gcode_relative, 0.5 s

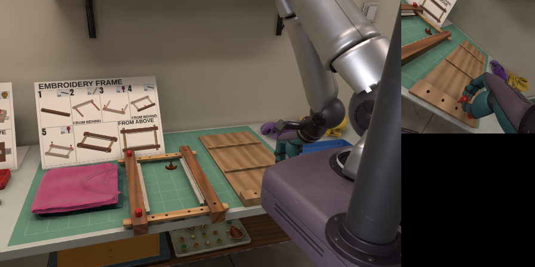R 380 -81 96, 0 0 -100, 99 -11 0, 9, tips 13 33 124, 24 59 125, 6 55 125, -10 43 56, -22 42 51. Base. Camera -244 442 538, 85 -35 -40, -37 -93 2

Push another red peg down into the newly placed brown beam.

G91 G1 X63.2 Y39.4 Z5.7 A0.0 B0.0 C0.0 S0.0
M100 (thumb) 1.2 -0.2 -0.7
